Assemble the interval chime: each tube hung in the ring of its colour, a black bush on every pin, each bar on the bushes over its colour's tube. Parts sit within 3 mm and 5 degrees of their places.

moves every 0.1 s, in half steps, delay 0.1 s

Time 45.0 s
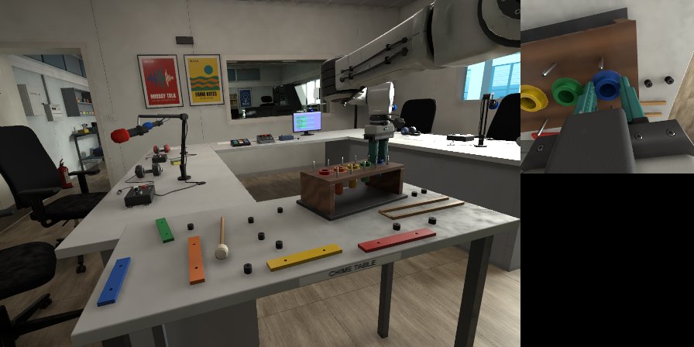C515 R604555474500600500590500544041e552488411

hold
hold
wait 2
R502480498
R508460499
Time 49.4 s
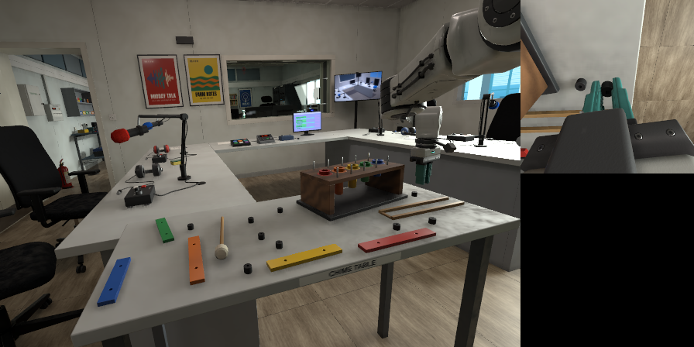C515 R644574472500600500590500544017e590500413

R440414515e439448511
R430420517
R422428520
R416434521
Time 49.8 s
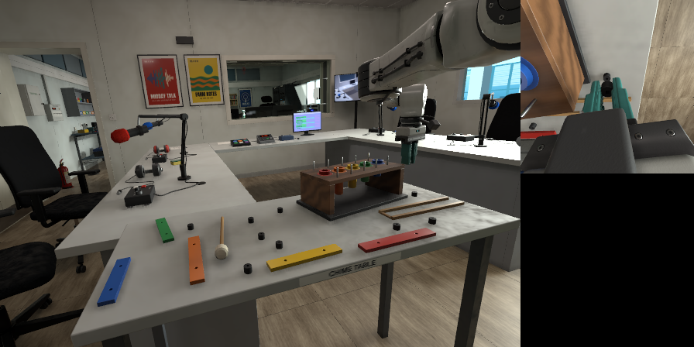C515 R630556476500600500590500544017e576489415

R415438522
R413442522
R413452522
R420474519e460478493
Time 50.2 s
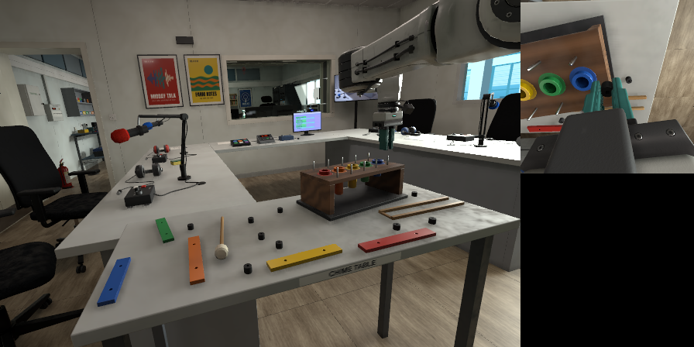C515 R609542481500600500590500544017e561482414

R436498516e470494491
R461514511e485508495
R483522505e496510499
R496516501
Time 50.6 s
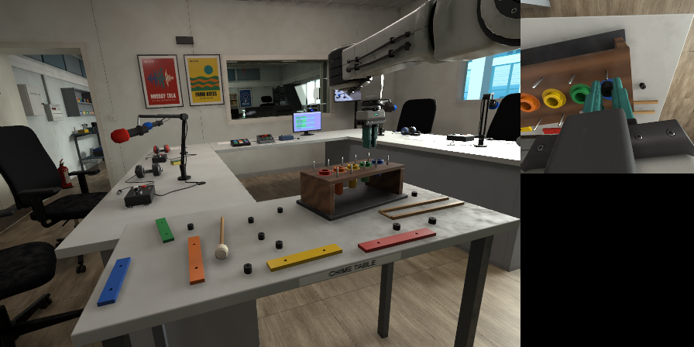C515 R600544484500600500590500544017e557482413

hold
hold
R502504498
R502510498
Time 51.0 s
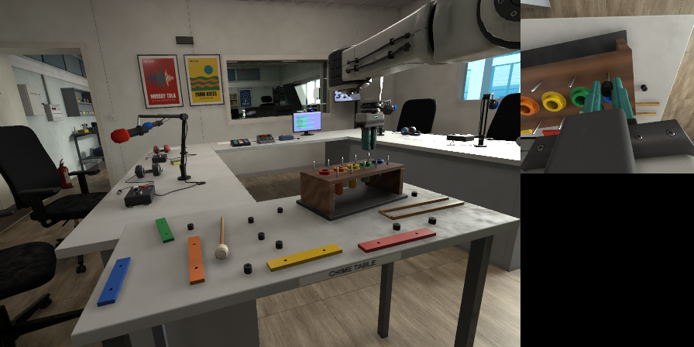C515 R599545483500600500590500544017e557482413

R502516498
R502522500
R502530500
R500536500
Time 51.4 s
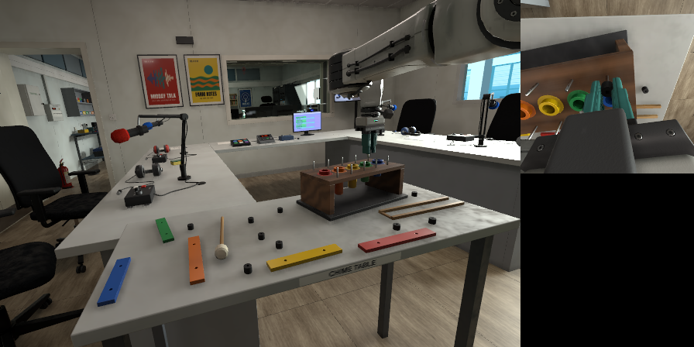C515 R600549483500600500590500544017e557484413

R500528498
R500518498500500500515
R500510498500500500500
R500506500
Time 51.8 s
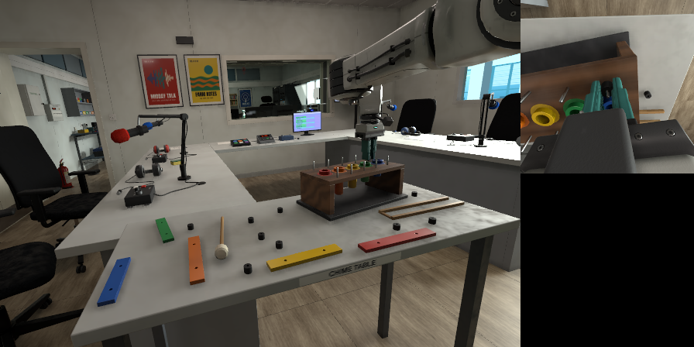C515 R600554483500600500590500544018e557488413

R500502500
hold
hold
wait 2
R498478498
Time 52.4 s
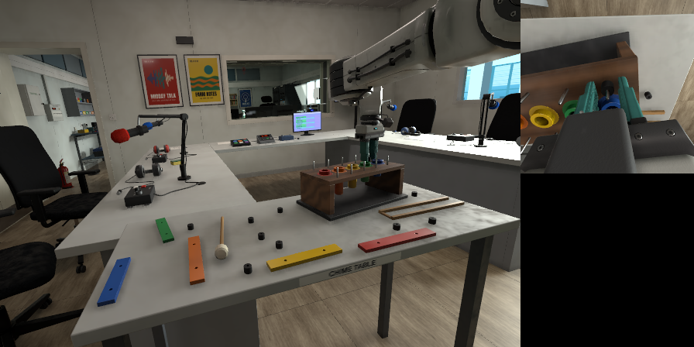C515 R600555483500600500590500544032e558488413

R491454496
R471434487
R449426479e440458483
R427438469e424462475
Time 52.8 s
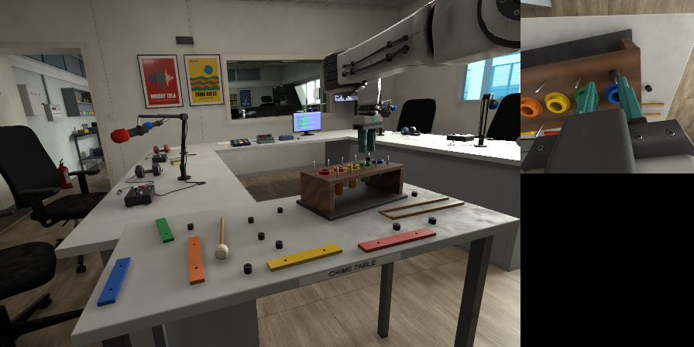C515 R593542481500600500590500544032e549481411

R414458461e412478461
R403478459e410490455
R399492458e414492451
R400502455
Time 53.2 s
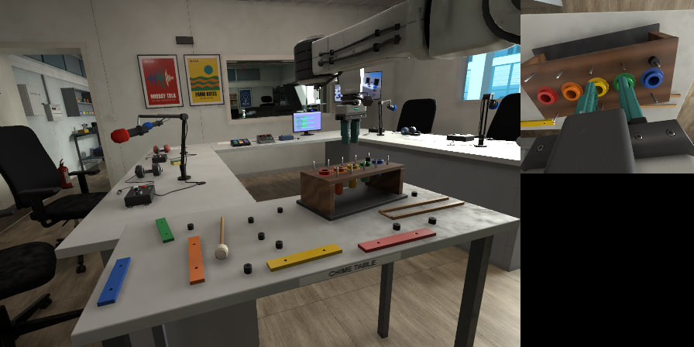C515 R573537472500600500590500544032e530478401

R400506455
R401514457
R401520457e436510441
R403524459e442510439
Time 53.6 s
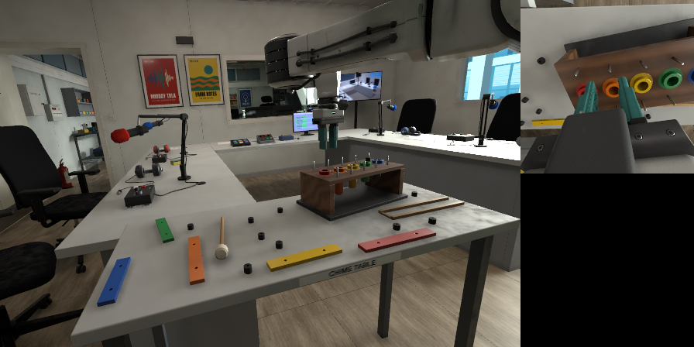C515 R552539462500600500590500544032e515480388

R403530459e448516440
R405536458e455520443
R407540460e459522440
R414552463e466524445
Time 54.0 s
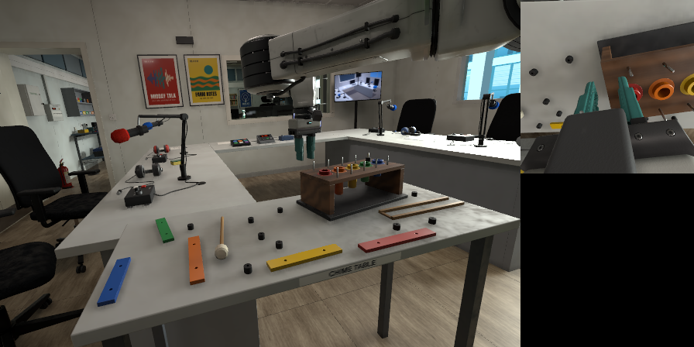C515 R531547453500600500590500544032e505484375

R421562466
R431574470
R442582474
R462580483
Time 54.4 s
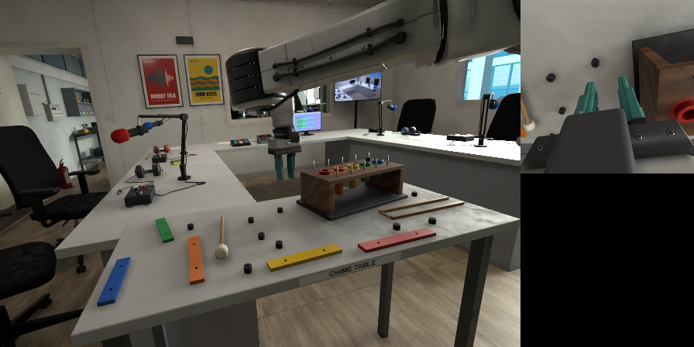C515 R516563447500600500590500544032e500492367

R478572490e502532491
R491554496
R496532499
R500514500
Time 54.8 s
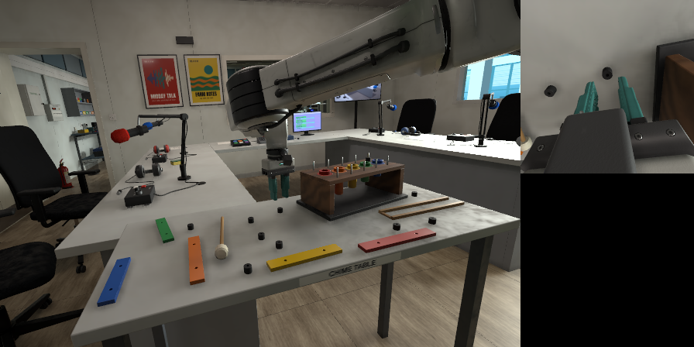C515 R512575445500600500590500544032e501498366

hold
hold
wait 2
R500508500
R500518500
